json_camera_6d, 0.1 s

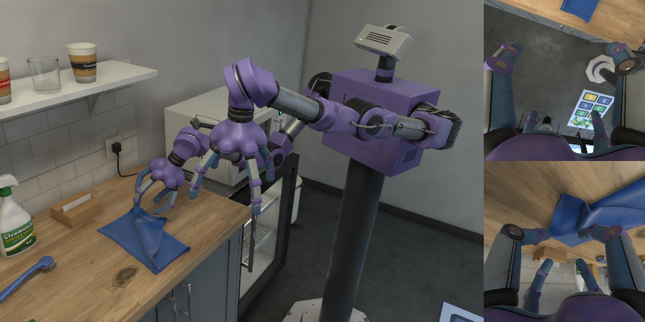R -332 140 1385, -58 76 29, -43 2 -90, 80, tips 0 -50 179, 50 0 179, 0 50 179, -50 0 179. L -21 58 983, -10 87 49, -49 -47 74, 195, tips 0 110 179, 110 0 179, 0 -110 179, -110 0 179. Camera 1772, 5 -89 -45
{"right": {"position": [-0.332, 0.140, 1.385], "rotation": [0.694, 0.646, -0.319, -0.431, 0.017, -0.902], "gripper": 0.080, "thumb": [0.000, -0.050, 0.179], "index": [0.050, 0.000, 0.179], "middle": [0.000, 0.050, 0.179], "ring": [-0.050, 0.000, 0.179]}, "left": {"position": [-0.021, 0.058, 0.983], "rotation": [-0.867, 0.167, -0.469, -0.488, -0.468, 0.737], "gripper": 0.195, "thumb": [0.000, 0.110, 0.179], "index": [0.110, 0.000, 0.179], "middle": [0.000, -0.110, 0.179], "ring": [-0.110, 0.000, 0.179]}}

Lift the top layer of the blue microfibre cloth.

{"right": {"position": [-0.316, 0.139, 1.398], "rotation": [0.669, 0.645, -0.370, -0.490, 0.008, -0.872], "gripper": 0.080, "thumb": [0.000, -0.049, 0.179], "index": [0.049, 0.000, 0.178], "middle": [0.000, 0.049, 0.179], "ring": [-0.050, 0.000, 0.178]}, "left": {"position": [-0.021, 0.058, 0.983], "rotation": [-0.867, 0.167, -0.469, -0.489, -0.467, 0.737], "gripper": 0.195, "thumb": [0.000, 0.110, 0.179], "index": [0.110, 0.000, 0.179], "middle": [0.000, -0.110, 0.179], "ring": [-0.110, 0.000, 0.179]}}
